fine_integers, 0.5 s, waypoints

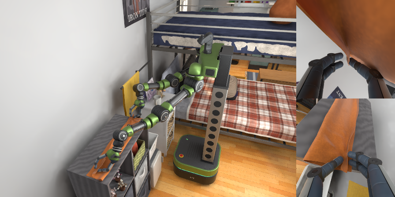R 504 490 968, 24 69 -68, 81 24 53, 11, tips 0 -14 144, 12 13 146, -12 14 146. L 479 1033 971, 54 76 -37, -74 21 -64, 10, tips 0 14 144, 12 -14 146, -12 -12 145. Camera -140 1653 1985, 33 -77 -54, -93 -38 -3
50411,48973,96832,-14270,-23357,-11679,1066,0,-1412,14392,1151,1342,14560,-1152,1387,14599,47886,103289,97096,-14722,12830,1283,998,0,1376,14408,1151,-1424,14555,-1152,-1239,14511

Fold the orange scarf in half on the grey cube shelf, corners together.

52307,48968,97910,-13990,-23901,-12654,4198,0,-3089,14545,1151,2868,14687,-1152,2891,14662,49971,103333,98544,-13982,11545,851,4041,0,2894,14527,1152,-2880,14661,-1152,-2889,14621
